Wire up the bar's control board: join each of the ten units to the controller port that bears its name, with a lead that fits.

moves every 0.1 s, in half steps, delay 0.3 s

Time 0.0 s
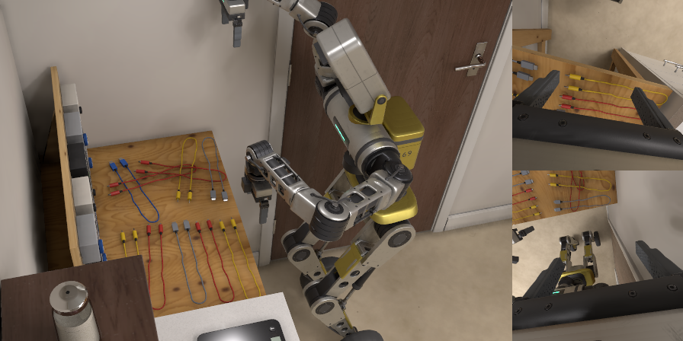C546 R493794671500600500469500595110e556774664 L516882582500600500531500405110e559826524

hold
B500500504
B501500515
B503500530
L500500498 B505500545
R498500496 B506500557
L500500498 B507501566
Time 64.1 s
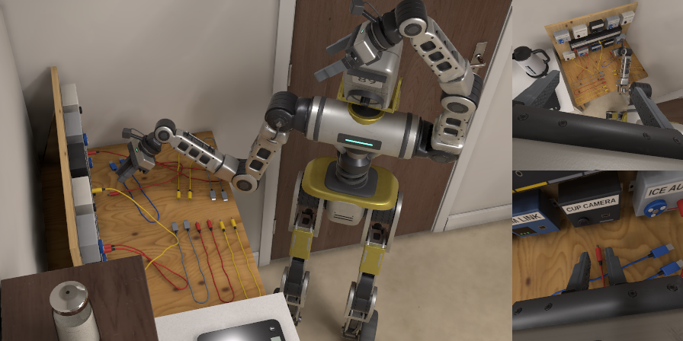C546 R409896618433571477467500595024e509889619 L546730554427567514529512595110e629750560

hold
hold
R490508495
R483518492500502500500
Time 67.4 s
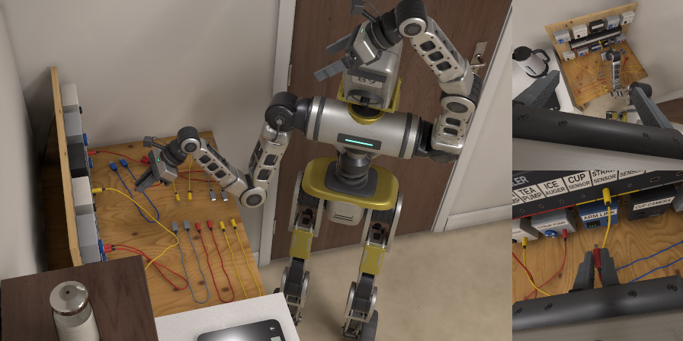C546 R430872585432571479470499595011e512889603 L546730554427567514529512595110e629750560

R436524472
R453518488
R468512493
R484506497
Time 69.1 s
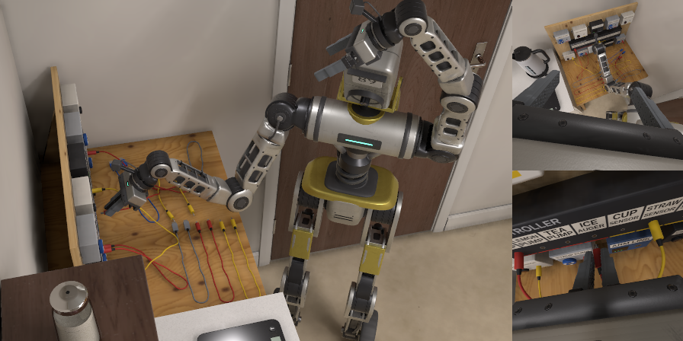C546 R410876566432571481474500596011e500882594 L546730554427567514529512595110e629750560

R477500492
R475500492500498502500
R477502492
hold
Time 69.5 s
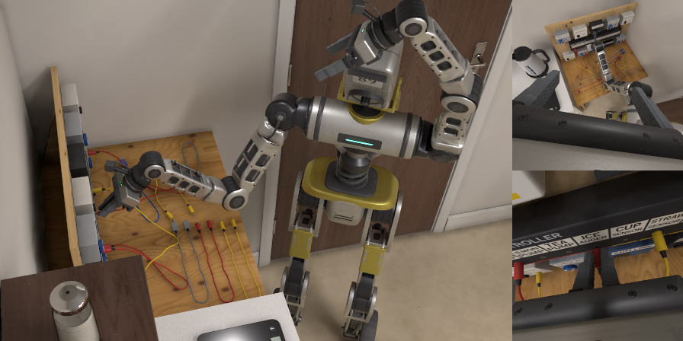C546 R406875565433572482474500596011e497880593 L546730554427566514529512595110e629750560

R492500497
R500500498
R502500500
R502500500
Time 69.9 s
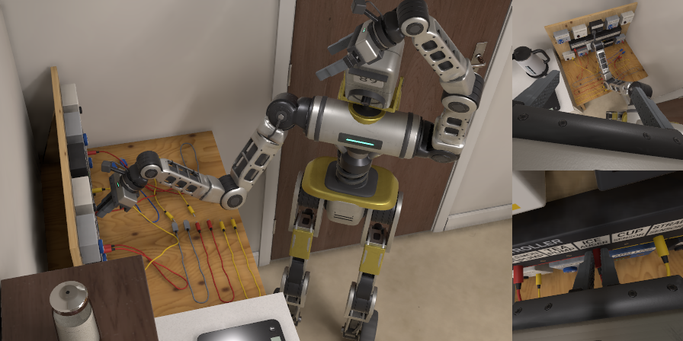C546 R405875565433572482473500596011e496879593 L547730555426566514529512595110e629750560

hold
hold
hold
hold
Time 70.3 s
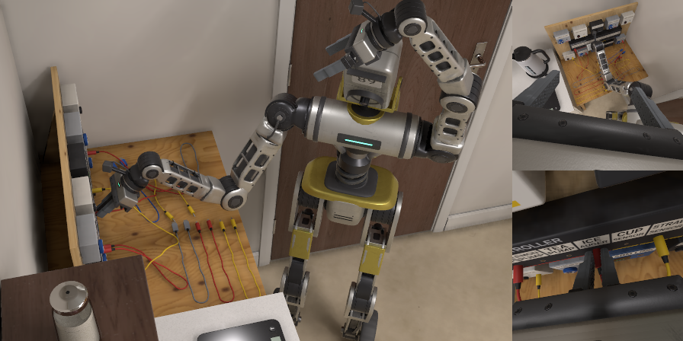C546 R405875565432571481473500596011e497880593 L546730554427567514529512595110e629750560

R502500498500500500514
hold
R502500500
hold
R506494503
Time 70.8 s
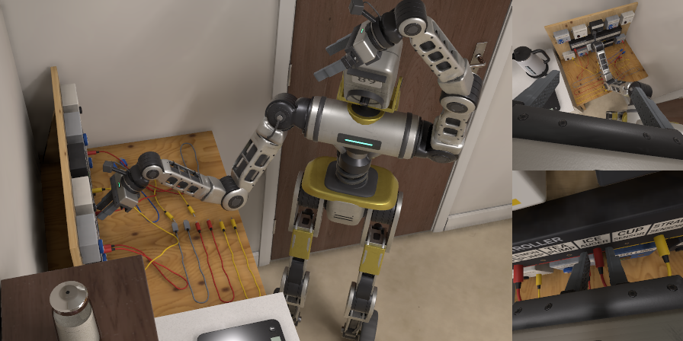C546 R405875565432571481473500596025e497880593 L546730554427567514529512595110e629750560

R518484506500502500500
R535470511500504500500
R551456515500506500500
R564444526500510500500
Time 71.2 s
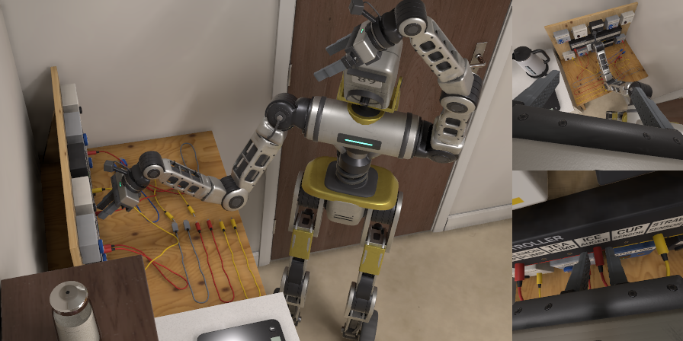C546 R407874566432571481473500596025e498881593 L546730554427567514529512595110e629750560

R573438541500516498500
R560452566500524498500
R532480593500532498500
R502508609502538498500
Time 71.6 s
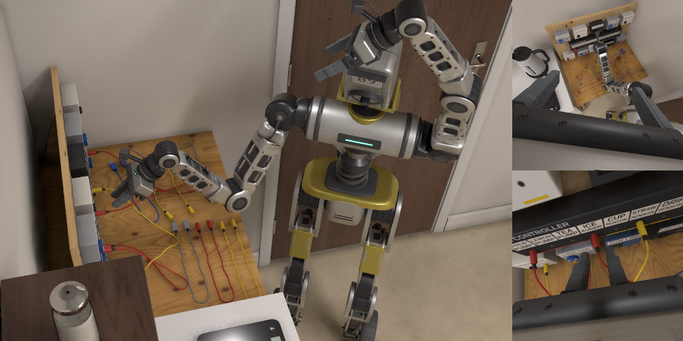C546 R420863571431571486481500598025e500881592 L546730554427567514529512595110e629750560

R482528613502540498500
R470538610500540498500
R466546605500542498500
R462550603502546500500
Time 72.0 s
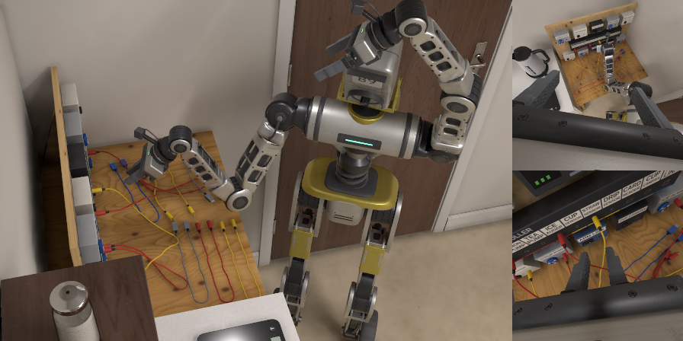C546 R423862589430571502502500600025e501883595 L546730554427567514529512595110e629750560

R459554599502548502500
R457558594502550502500
R456562590502554502500
R456568584502556502500
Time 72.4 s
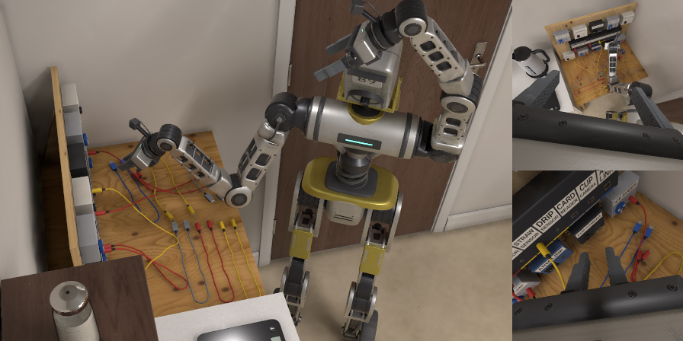C546 R414873614435572527538500593025e501884600 L546730554427567514529512595110e629750560

R457576576502554504500
R466578561504546504500
R480576538504536504500
R492564519504522502500
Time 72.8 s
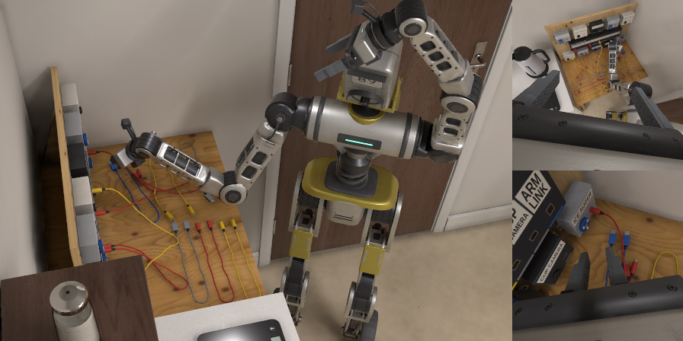C546 R405888632450570550571500571025e497882601 L546730554427567514529512595110e629750560

R497546508502512502500
R500526502502506502500
hold
hold
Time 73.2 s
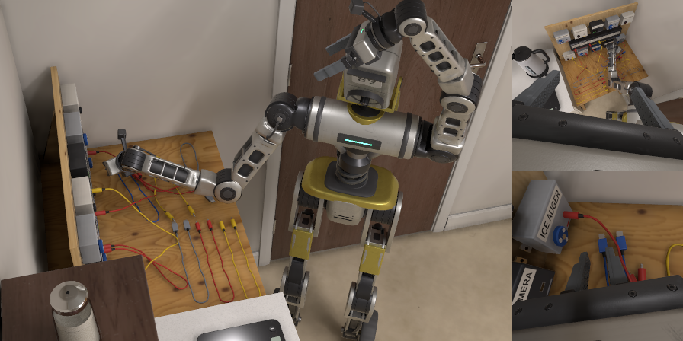C546 R403900638459568560582499557025e495881601 L546730554427567514529512595110e629750560

hold
hold
R500506504
R501510508498500500500
R499516510
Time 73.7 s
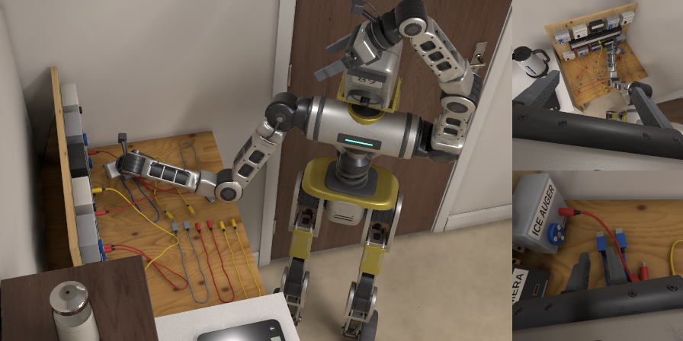C546 R403902638459568561583500555025e495882602 L546730554427567514529512595110e629750560

R497522508
R497524506
R500522502
R500516500
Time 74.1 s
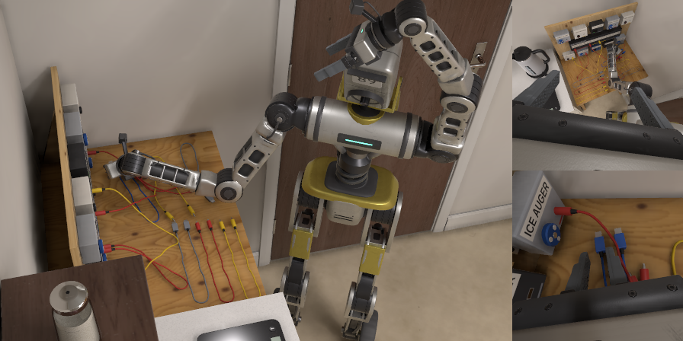C546 R403905640459568561583500555025e496882602 L546730554427567514529512595110e629750560

R498512500
R495506506
R493500513
R490500521
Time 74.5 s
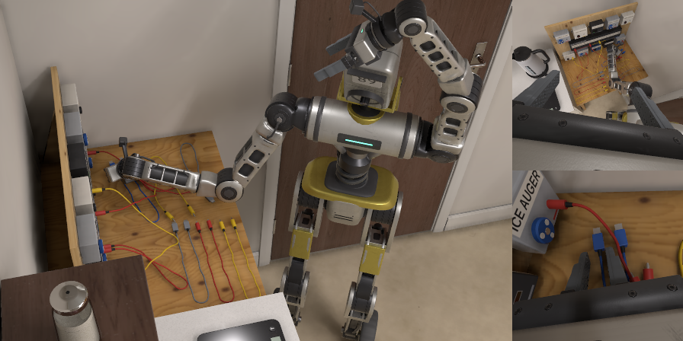C546 R402909640459568561583500555025e496882603 L546730554427567514529512595110e629750560

R490500523
R490500521
R493500515
hold
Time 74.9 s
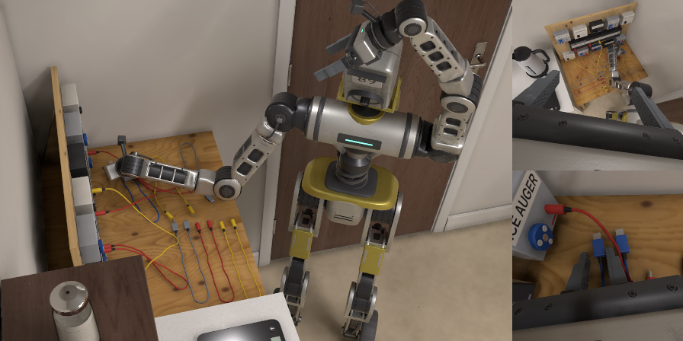C546 R400910644459568561583500555025e494882605 L546730554427567514529512595110e629750560

R500500502
hold
hold
R500500500
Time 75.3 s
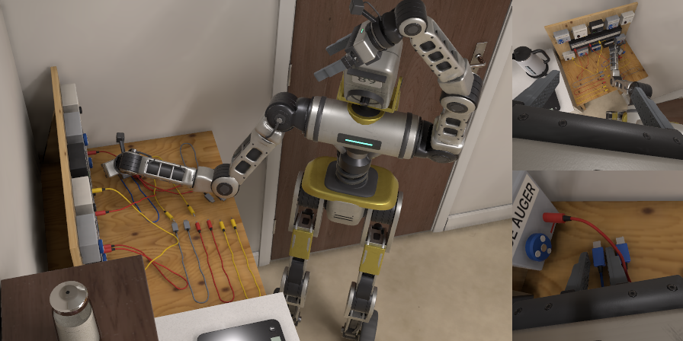C546 R399910646459568561583500555025e493881606 L546730554427567514529512595110e629750560

hold
hold
hold
hold
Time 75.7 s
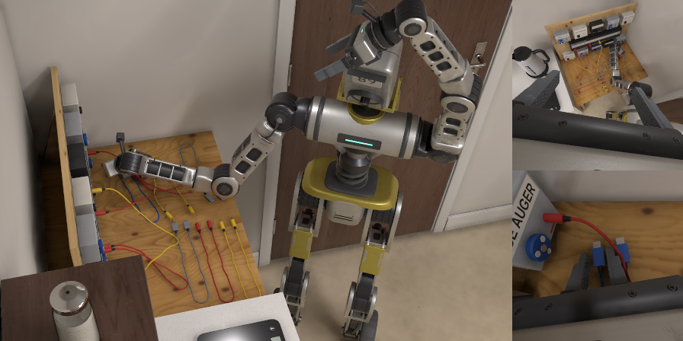C546 R399910646459568561583500555025e493881606 L546730554427567514529512595110e629750560

R502500496512502505500
R505500494519502512500
R503502494515500509500
R500500498
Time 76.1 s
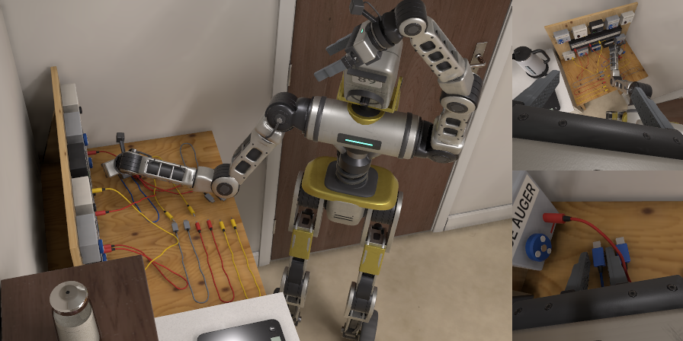C546 R399909646459568561583500555025e493881606 L546730554427567514529512595110e629750560

hold
hold
R500500500500500500475
hold
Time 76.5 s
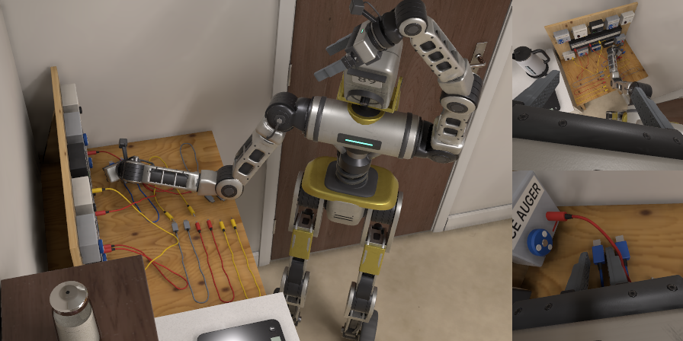C546 R400910645456560567584500555025e496883606 L546730554427567514529512595110e629750560

hold
hold
hold
R503494494500498500500
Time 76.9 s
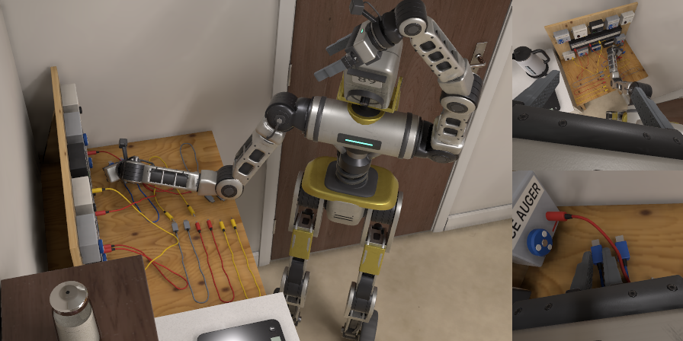C546 R400910645456560567584500555016e496883606 L546730554427567514529512595110e629750560

R507486485500496500500
R512476475500486500500e524512502
R513468469500474500500
R509466467500460500500
R505470468500448500500
R503474470500442500500
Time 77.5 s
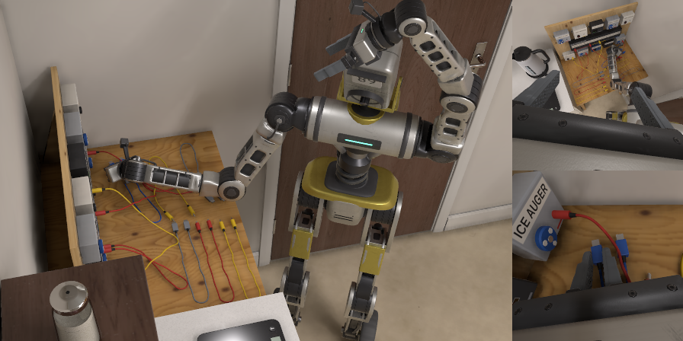C546 R401907642453560565581500559016e499884606 L546730554427567514529512595110e629750560

R501476468500442500500
R502480460500442500500
R504486452500442500500e528504571
R505492440498442500500
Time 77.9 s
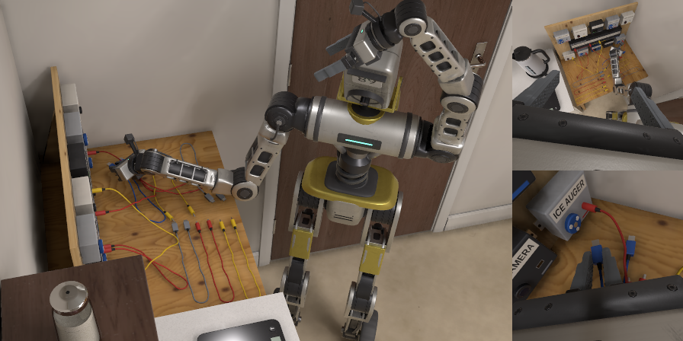C546 R403900634431560541551500586016e510889615 L546730554427567514529512595110e629750560

R509498428498442500500
R512502417498444500500
R514504411500450500500
R517506407500460500500
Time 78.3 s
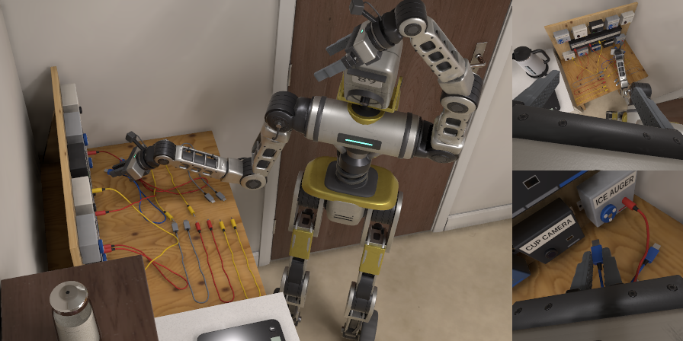C546 R404897625421560513516500599016e514890625 L546730554427567514529512595110e629750560

R519508407498474500500
R516508415498486500500
R511506429500494500500
R505506448500498500500
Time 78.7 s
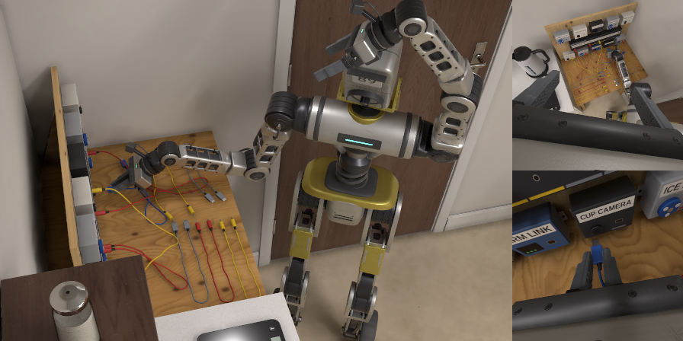C546 R407898604422560483478500598016e516889632 L546730554427567514529512595110e629750560

R497506468
R493502483
hold
hold
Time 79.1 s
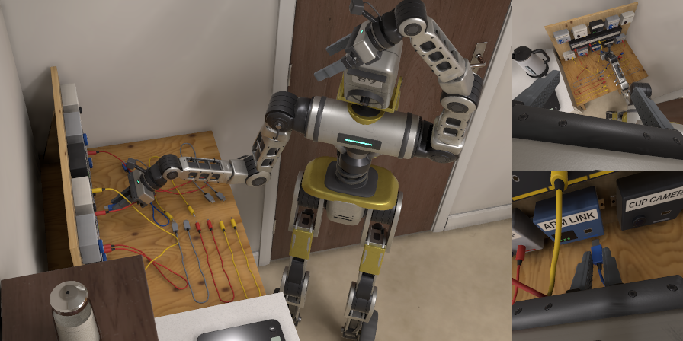C546 R409899591423560479474500596016e515890625 L546730554427567514529512595110e629750560

R500500500
R496500500
R486502497500498500500
R478502494
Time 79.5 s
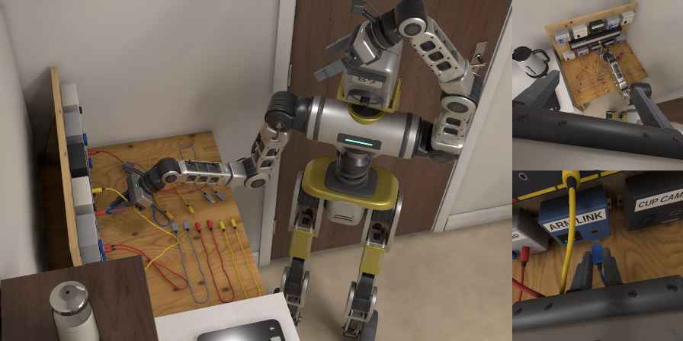C546 R408899589423560479474500596016e515890625 L546730554427567514529512595110e629750560

R480502494
R484500495
R486500497
R488500497
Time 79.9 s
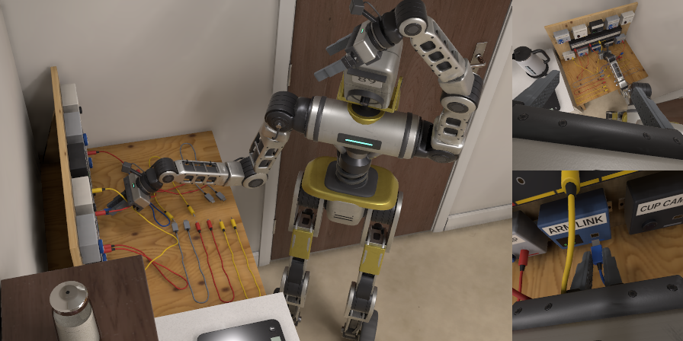C546 R405900588423560478473500596016e512889624 L546730554427567514529512595110e629750560

R492500497
hold
hold
hold
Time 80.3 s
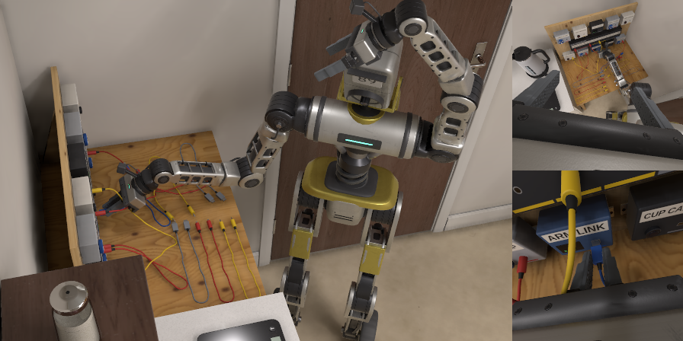C546 R403900588423560478473500596016e510889624 L546730554427567514529512595110e629750560

R490500497
R482500496
R476500494
R473500491
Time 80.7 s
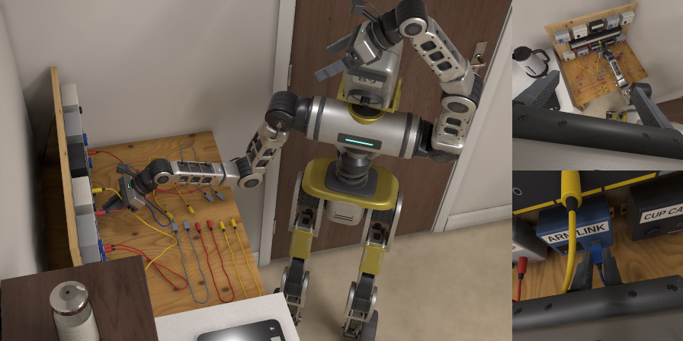C546 R403900588423560478473500596016e509889623 L546730554427567514529512595110e629750560

R474500494
hold
R490502497
R500502500
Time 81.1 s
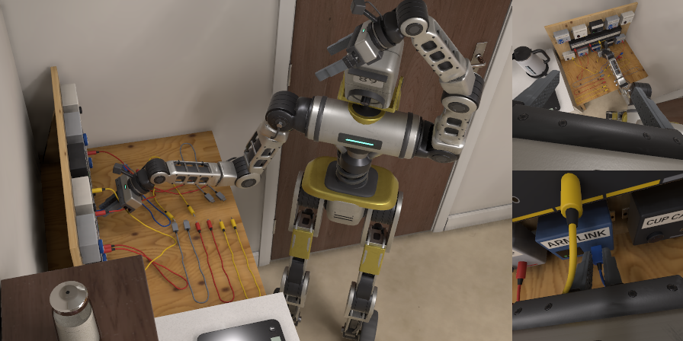C546 R401900587424561478473500596016e507888623 L546730554426566514529512595110e629750560

R502500500
R502500500
hold
hold
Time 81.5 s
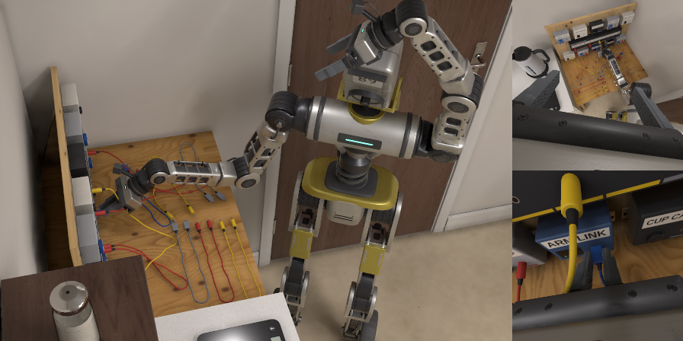C546 R401900587423560478473500596016e508888623 L546730554427567514529512595110e629750560

hold
hold
R502500500500500500510
hold
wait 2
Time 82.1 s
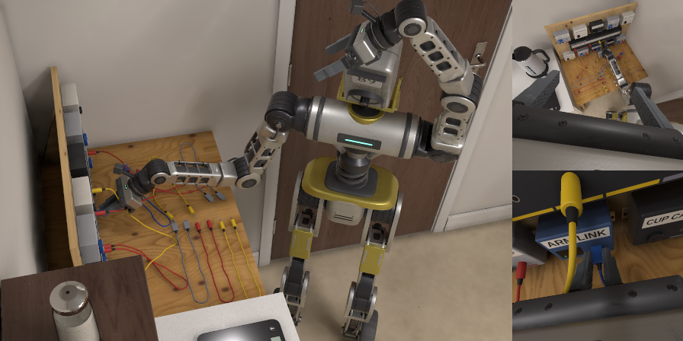C546 R401900587423560478473500596026e508888623 L546730554427567514529512595110e629750560

R508496503
R521488508502500498500
R532474519502504496500
R539458536503510492500
R537448562503520486500
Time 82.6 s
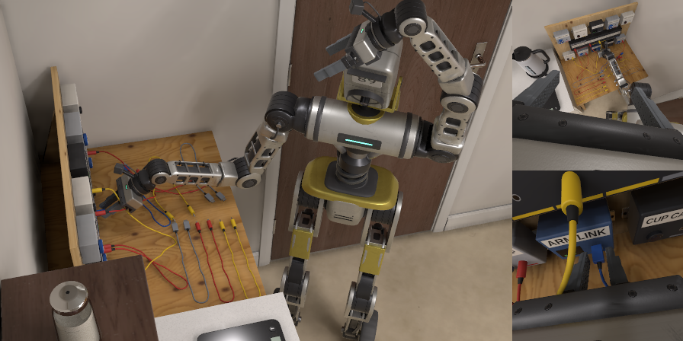C546 R402899588423560478473500596026e509889624 L546730554427567514529512595110e629750560

R528444585502534482500
R517452600502548480500
R508472605500558480500
R504490605499564484500
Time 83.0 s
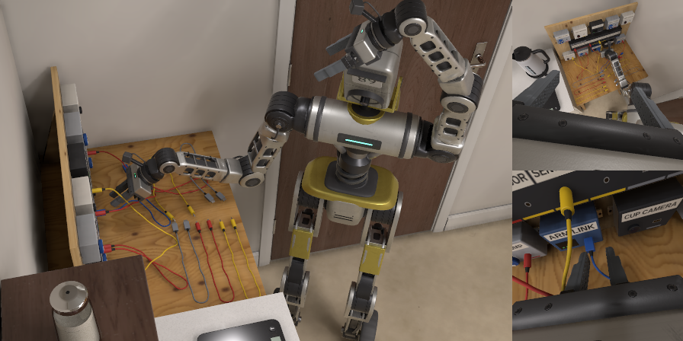C546 R409891595425565485480500598026e511889625 L546730554427567514529512595110e629750560

R505502601497566486500
R503510597497566488500
R503514595495566489500
R504522591495566489500e468486493
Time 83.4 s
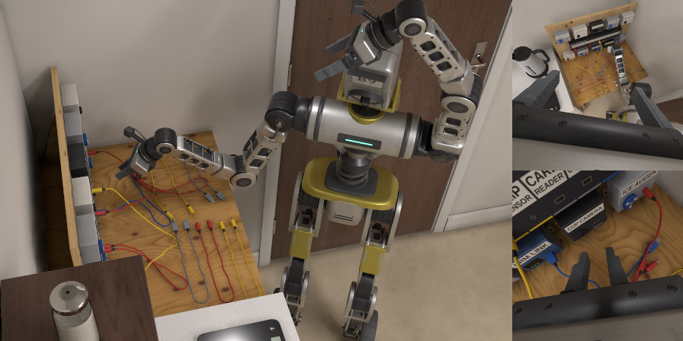C546 R412885619436575516525500597026e503887621 L546730554427567514529512595110e629750560

R506532587493566491500e468486495
R506544571495558493500
R506558545496544496500
R504558522498530498500
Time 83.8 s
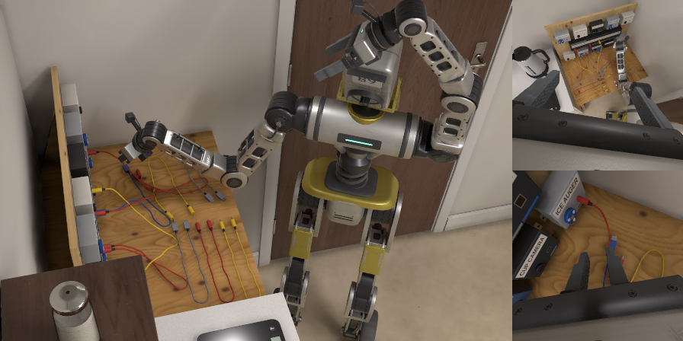C546 R413889639456581540567500574026e497884619 L546730554427567514529512595110e629750560

R503546508500518500500
R502526502500508500500
R502510500
R500502500
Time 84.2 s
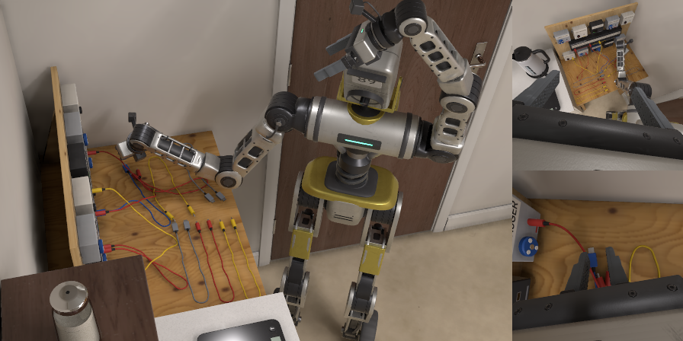C546 R414899647471583548585500553026e495883617 L546730554427567514529512595110e629751560

R500500498500500500500
hold
hold
hold
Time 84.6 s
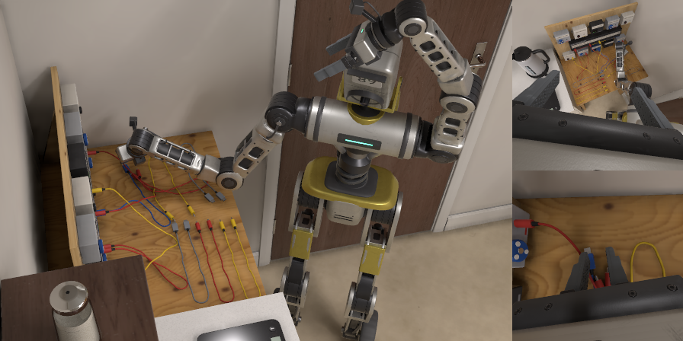C546 R414902648473583549587500549026e496884617 L546730554427567514529512595110e629751560

R502510502504500502500
R504518502506500505500
R502522500508500505500
R498518498508500505500
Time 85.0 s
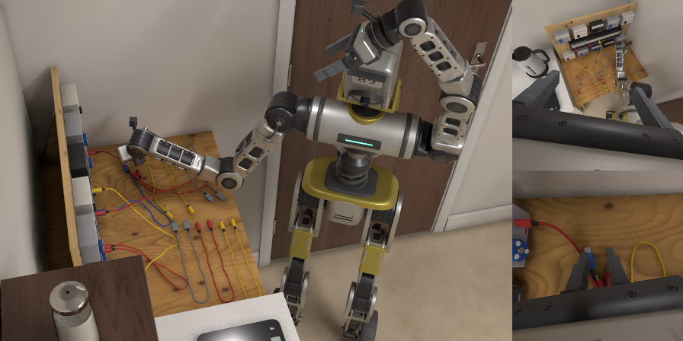C546 R414903648472582550587500549026e497884617 L546730554427567514529512595110e629751560

R490512495
R485504493
R479500490
R479500488
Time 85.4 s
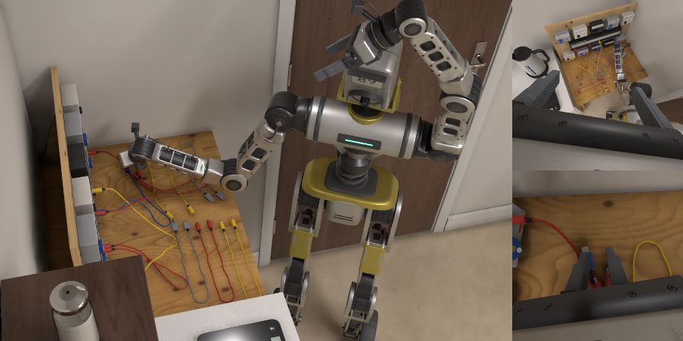C546 R414907648470579553587500549026e499885616 L546730554427567514529512595110e629751560

R487504493
R494508497
R498510498
R500512498
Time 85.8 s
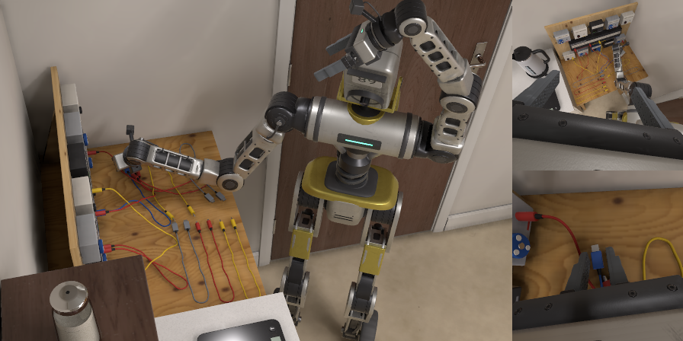C546 R410907645470579553587500549026e496884615 L546730554427567514529512595110e629751560

R500512500
R500510502
hold
hold
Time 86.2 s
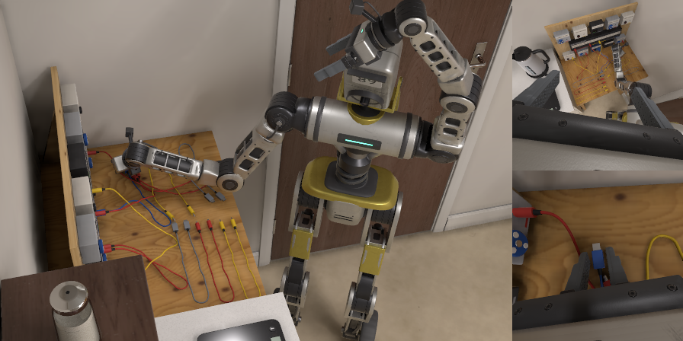C546 R410910645470579553587500549026e496884615 L546730554427567514529512595110e629751560

hold
R500500500502500500474
hold
R500502498500500500500
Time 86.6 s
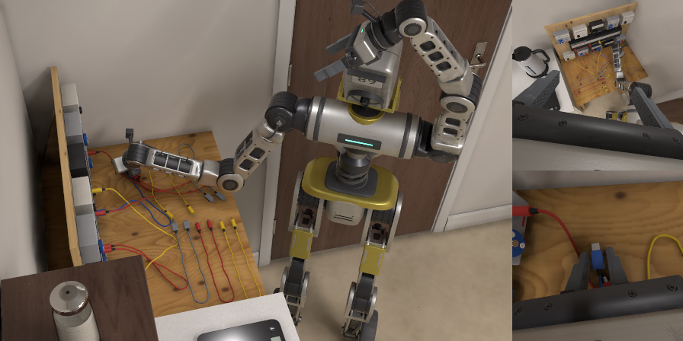C546 R410910645470579553587500549026e497884615 L546730554427567514529512595110e629751560

hold
hold
R497496508500498500500
R494488524500494500500
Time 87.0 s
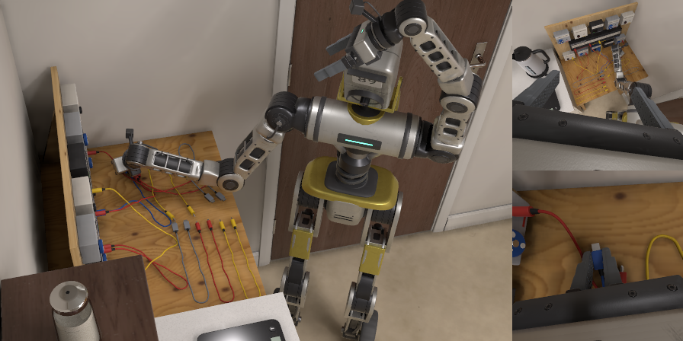C546 R410910645470579554587500549016e497884615 L546730554427567514529512595110e629751560

R488474545500490500500
R484458561500484500500
R485438555500468502500e499492554
R493420535500450502500e509496559
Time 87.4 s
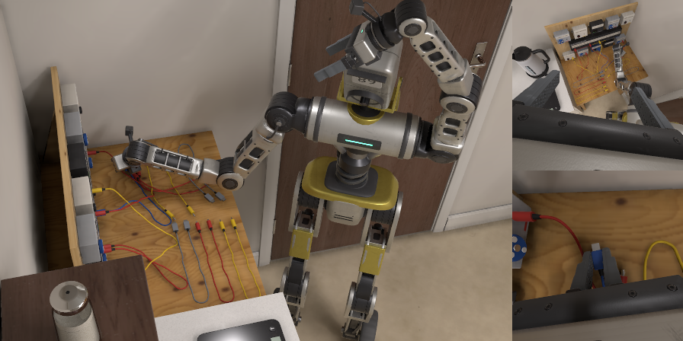C546 R409909648468579553586500552016e496884616 L546731554427567514529512595110e629751560

R501412512500440500500e511496553
R505416492500438500500e508494547
R506424476502436500500
R507432467502436498500
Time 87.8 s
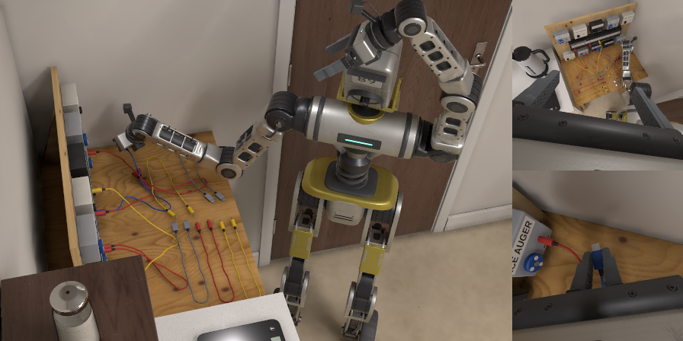C546 R407892658452579539564501577016e497882629 L546730554427567514529512595110e629750560

R506444456500436498500
R503460448500436500500
R494474435500436500500
R481484426500436500500
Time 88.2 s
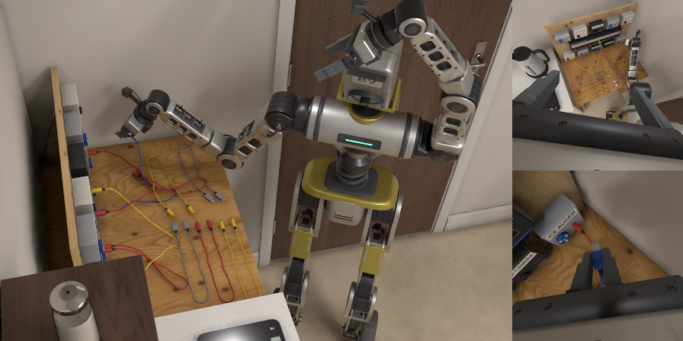C546 R408877651440579514522500598016e497880637 L546730554427567514529512595110e629750560

R464496432498450498500
R446506453498472500500
R444510471500490500500
R457508484
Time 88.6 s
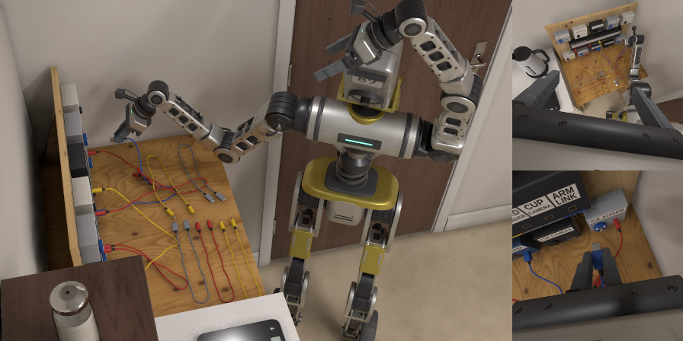C546 R406873638439579489481499598016e495878640 L546730554427567514529512595110e629750560

R476504494
hold
R498500500
hold
